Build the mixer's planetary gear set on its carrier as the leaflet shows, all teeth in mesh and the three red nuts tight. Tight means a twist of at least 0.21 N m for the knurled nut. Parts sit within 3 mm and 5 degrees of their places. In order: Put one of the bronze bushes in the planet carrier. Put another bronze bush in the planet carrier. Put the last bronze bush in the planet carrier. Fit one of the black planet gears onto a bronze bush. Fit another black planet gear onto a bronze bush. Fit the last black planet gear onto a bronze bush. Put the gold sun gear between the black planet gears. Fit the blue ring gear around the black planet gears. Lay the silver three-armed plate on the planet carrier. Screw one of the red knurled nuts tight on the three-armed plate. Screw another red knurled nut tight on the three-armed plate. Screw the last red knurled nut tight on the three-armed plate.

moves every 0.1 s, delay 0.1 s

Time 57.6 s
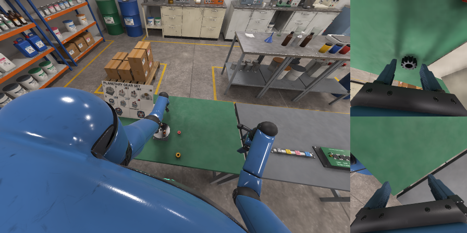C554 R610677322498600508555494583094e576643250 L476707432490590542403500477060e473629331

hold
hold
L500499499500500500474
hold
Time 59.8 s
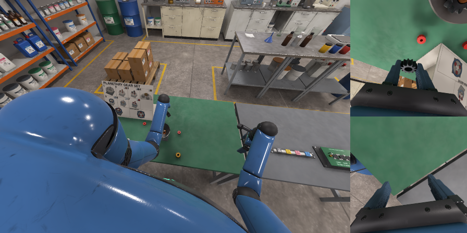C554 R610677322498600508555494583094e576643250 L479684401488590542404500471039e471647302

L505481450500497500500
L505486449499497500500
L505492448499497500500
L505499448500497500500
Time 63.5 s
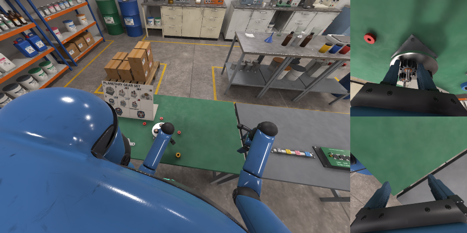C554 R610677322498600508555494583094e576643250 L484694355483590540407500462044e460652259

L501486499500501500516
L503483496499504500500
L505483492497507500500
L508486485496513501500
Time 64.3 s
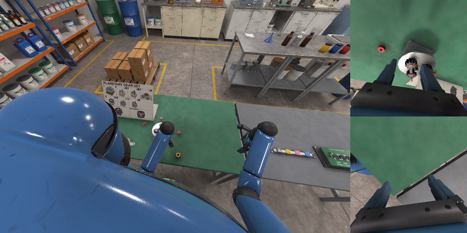C554 R610677322498600508555494583094e576643250 L489684346491593537401496487060e458652257

hold
hold
hold
hold
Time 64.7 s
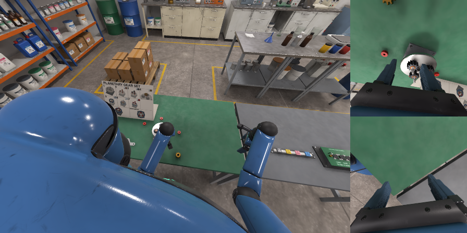C554 R610677322498600508555494583094e576643250 L490683344494593536400496493060e457652256

R500495500e500495500 L500495500e500495501
R500486500e500487500 L500487500e500487501
R500479500e500481500 L500479500e500481501
R499475499e500479501 L500475500e501480502
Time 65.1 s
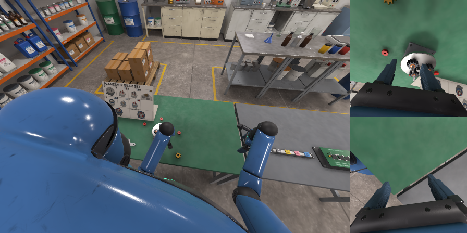C554 R610676322498600508555494583094e576643250 L490683344494593536400496493060e457652256

R500476499e500479501 L500476500e501480502
R500479500e500479500 L500479500e500480501
R500485500e499480499 L500484500e499479499
R500492500e499487498 L500492500e499486498
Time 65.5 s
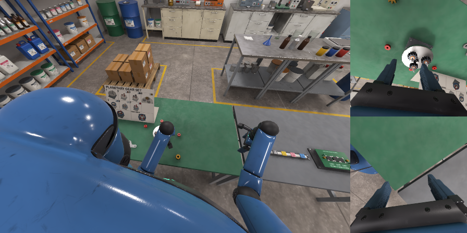C554 R610675322499600508555494583094e576643250 L490682345494593536400496493060e458652257

hold
hold
hold
hold
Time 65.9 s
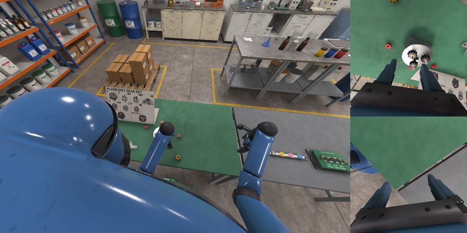C554 R610677322498600508555494583094e576643250 L490684345494593536400496493060e457652256

L503506494499505501500
L507513488497511501500
L511522480496518500500
L514528475496523500500
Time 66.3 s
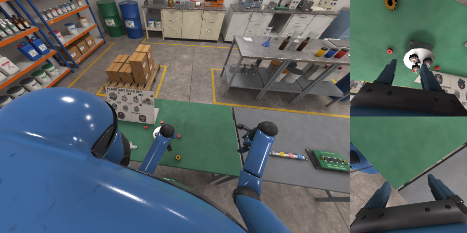C554 R610677322498600508555494583094e576643250 L492688341497594533400495505060e456651254

L516532471496526500500
L517533470496527499500
L517534470497528499500
L517533470498528499500
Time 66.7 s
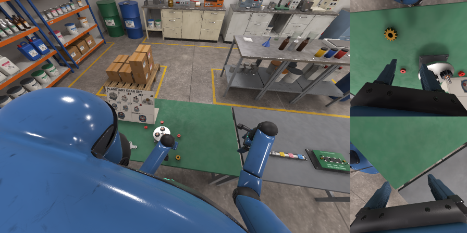C554 R610676322498600508555494583094e576643250 L499702329509596527410496543060e450649247

L516532471499526498500
L515530473499525497500
L512523479500520498500
L508515486500513498500
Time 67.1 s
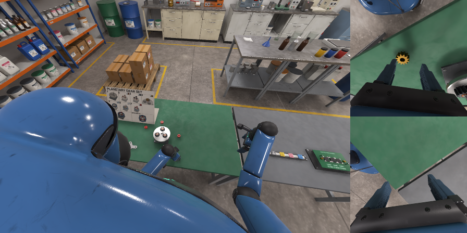C554 R610676322498600508555494583094e576643250 L506716316520596519433499574060e444647244

L504507493
hold
L500499500500500500500
hold
L500501500
L502505501
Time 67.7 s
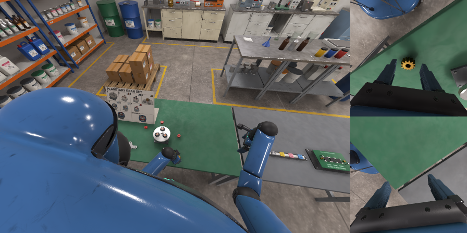C554 R610677322498600508555494583094e576643250 L507718314523596518439500579060e442646244

L504508502500501500500
L503509503
L501509502
L501505500
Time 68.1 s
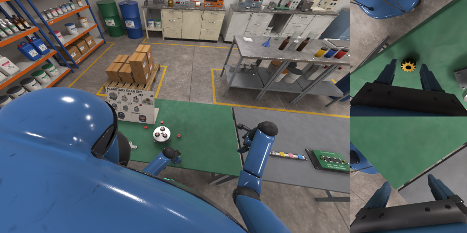C554 R610676322498600508555494583094e576643250 L508722315523596518440500580060e443647246

hold
L500500500
L499500500500500500475
hold
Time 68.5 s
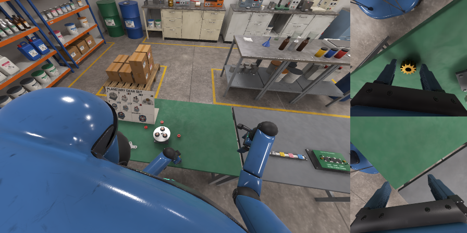C554 R610676322498600508555494583094e576643250 L509723315523596518440500580060e444647246

hold
hold
hold
hold
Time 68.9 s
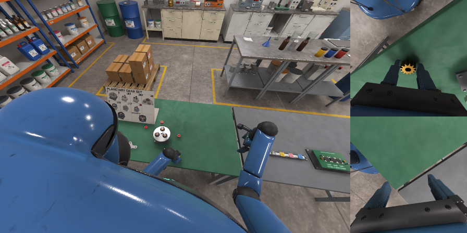C554 R610676322498600508555494583094e576643250 L508723315523596518440500580040e444647246

L500498500
L500489500
L499479502
L494472508500501500500
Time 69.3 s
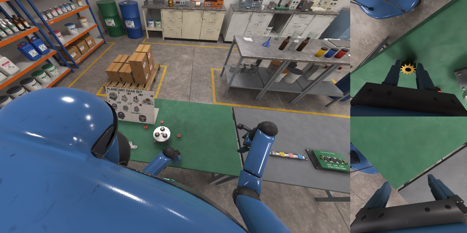C554 R610676322498600508555494583094e576643250 L508720315523596518440500580040e443647246

L489468515500503500500
L483467523500504500500
L478468530500505500500
L475470535500506500500
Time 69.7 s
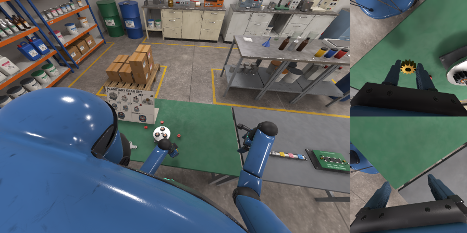C554 R610676322498600508555494583094e576643250 L502706323524596516444500583040e448648243

L474473537500506501500
L472478540500506501500
L470484542501507501500
L469492542501507500500
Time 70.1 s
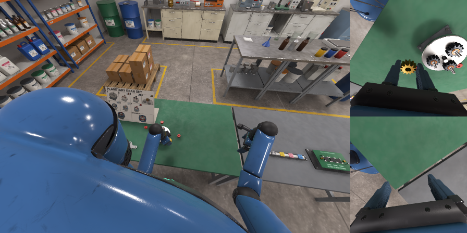C554 R610676322498600508555494583094e576643250 L491695339526596514452500588040e460651251

L469498541500507500500
L474501536500506501500
L480502528500505501500
L487502518
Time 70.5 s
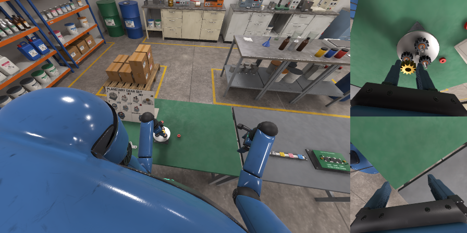C554 R610676322498600508555494583094e576643250 L479695355527596511461500592040e465653268

R500500499 L493500510501501500500
hold
L499499500
hold
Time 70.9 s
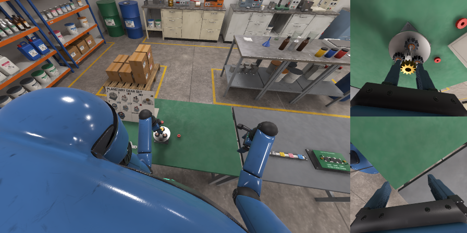C554 R610677322498600508555494583094e576643250 L476695359527596511463500593040e464653274

L500500500
hold
hold
L500506499
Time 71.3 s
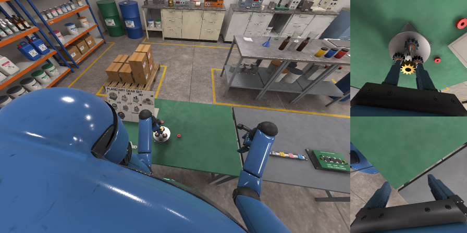C554 R610677322498600508555494583094e576643250 L476695359527596511463500593040e464653274

L500512499500501500500
L500515499
L500514500
L500510500
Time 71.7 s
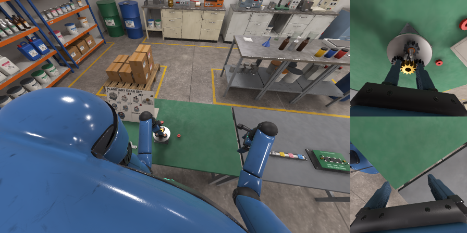C554 R610677322498600508555494583094e576643250 L476701359527596511464500593040e464653274

L500506500
L500505500
L500504500
hold
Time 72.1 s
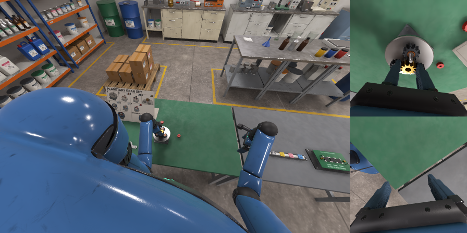C554 R610677322498600508555494583094e576643250 L476704359527596511463500593040e465653273

hold
hold
L500503500
L500506500500500500514
L501504500500500500505
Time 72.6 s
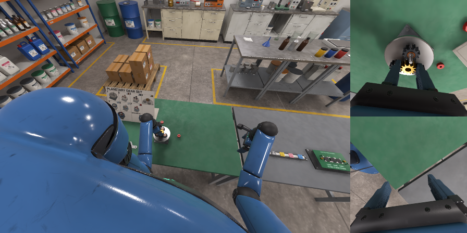C554 R610677322498600508555494583094e576643250 L476705359527596511464500593040e465653273

hold
hold
hold
L500500500
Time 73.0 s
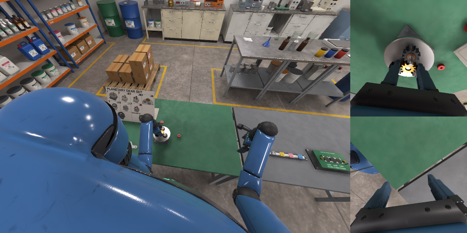C554 R610677322498600508555494583094e576643250 L476706359527596511464500593045e465653273

L500498500
L499490499
L497482499499498500521
L490482499498495500500
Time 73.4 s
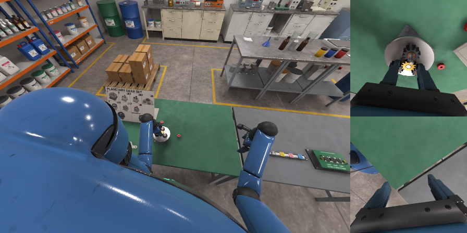C554 R610677322498600508555494583094e576643250 L476704359527596511464500593045e464653273

L480485500497490501500
L466490499494483501500
L454494498492476501500
L447497498492473501500
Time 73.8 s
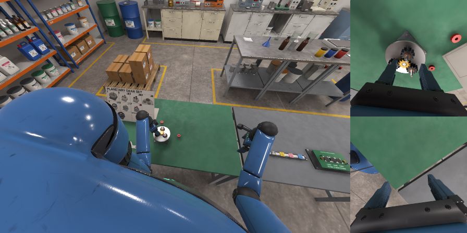C554 R610677322498600508555494583094e575643250 L467698359525596510449504586063e464653275

L444500498492472502500
L444504498492471502500
L444506498493471503500
L445510497493472503500
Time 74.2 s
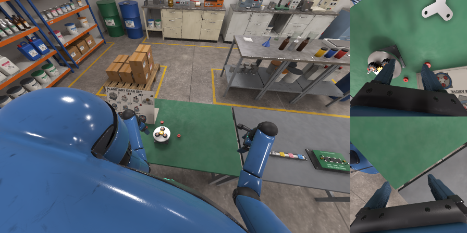C554 R610677322498600508555494583094e576643250 L443698358519598508418512557066e461653280

L446513497493472503500
L446515498494472503500
L445516499495472504500
L445516498495471504500
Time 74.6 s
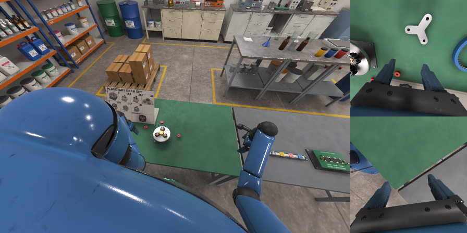C554 R610677322498600508555494583094e576643250 L420703357513599505402513517066e454651287

L446515498496471504500
L446515498496472504500
L446515498497472504500
L447514498497472504500
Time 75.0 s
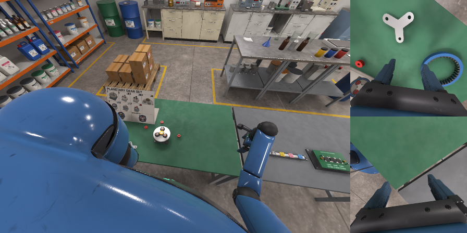C554 R610677322498600508555494583094e576643250 L396710356507600502404507473066e444647294

L449514498498473504500
L459511498499479504500
L472507499499486503500
L486503500499492502500
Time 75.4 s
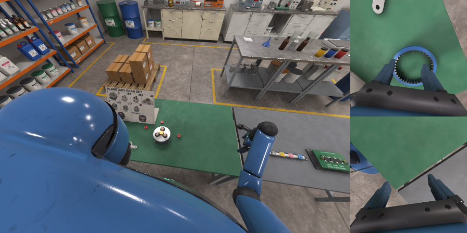C554 R610677322498600508555494583094e576643250 L375716355502600501421502439066e431641301

hold
hold
L501500500
hold
